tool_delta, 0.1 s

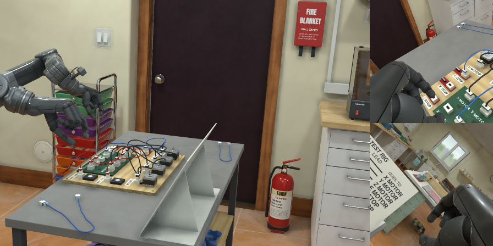R -245 348 1160, 54 84 -6, 83 -53 17, 10, tips 15 29 124, 15 65 125, 6 43 74, -10 40 66, -21 39 59. L -311 452 1819, 37 92 -10, -50 10 -86, 14, tips 15 -26 124, 15 -68 126, 6 -43 73, -10 -41 64, -22 -39 57. Base. Camera 1498, 1 25 97, 100 -5 0

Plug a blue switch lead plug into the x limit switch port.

R500500500t500500500i500500500m500500500r500500500l500500500 L523482481497490535499t500500500i500501500m500500501r500500501l500500501 B500500500
